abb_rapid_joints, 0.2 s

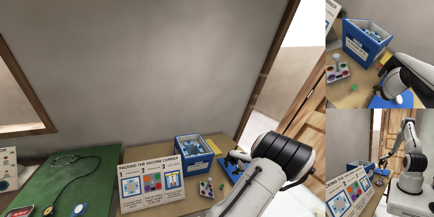R joints 74 36 97 28 67 -125, 346 -479 154, -1 13 -99, 100 9 0, 20, tips 21 38 177, 22 96 178, 9 62 105, -14 57 94, -30 55 84. Torso joints 525. Base. Camera 27 126 900, 84 -26 -47, -30 -96 0
MoveAbsJ [73.7,35.7,96.9,28.4,66.8,-124.6], vmax, fine, tool0;
g_MoveTo 19.9;
Set_thumb [21.5,37.6,176.6];
Set_index [21.5,95.8,178.5];
Set_middle [8.8,61.8,105.1];
Set_ring [-14.1,56.8,94.0];
Set_little [-30.1,55.2,84.5];
Set_torso [524.5];
Set_base [0.0,0.0,0.0];

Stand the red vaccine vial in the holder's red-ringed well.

MoveAbsJ [69.1,38.9,93.6,32.0,62.7,-119.0], vmax, fine, tool0;
g_MoveTo 19.2;
Set_thumb [21.5,36.9,176.6];
Set_index [21.3,95.1,178.4];
Set_middle [8.3,61.6,105.1];
Set_ring [-14.2,56.9,93.3];
Set_little [-29.7,55.2,84.4];
Set_base [-0.2,-0.1,0.0];
